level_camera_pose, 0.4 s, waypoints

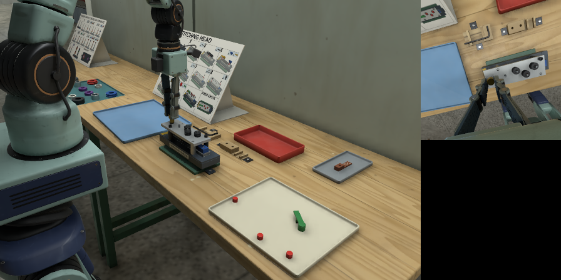R -113 399 999, 0 100 0, 62 0 -79, 19. Base. Camera 522, 0 45 90, 100 -1 0
R472600500500600500562500421019 B500500500

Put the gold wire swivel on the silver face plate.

R471600499500600500562500421016
